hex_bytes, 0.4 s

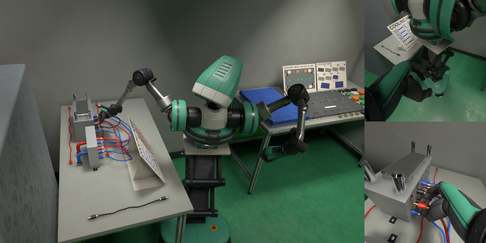R -495 1109 1575, -46 88 -11, -33 -5 94, 13, tips 15 30 124, 23 57 125, 6 59 125, -10 43 56, -22 42 51. L 547 950 1106, 18 92 36, 96 -9 -25, 29, tips 15 -25 124, 24 -69 125, 7 -68 125, -10 -40 66, -21 -39 60. Base. Camera 2093, 4 56 83, 100 -8 0

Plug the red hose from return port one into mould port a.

8647FC82D7ED8107FCFFF800800800800800800800800800800800800800800800800800800800800800B22800800800800800800800800800800800800800800800800800800
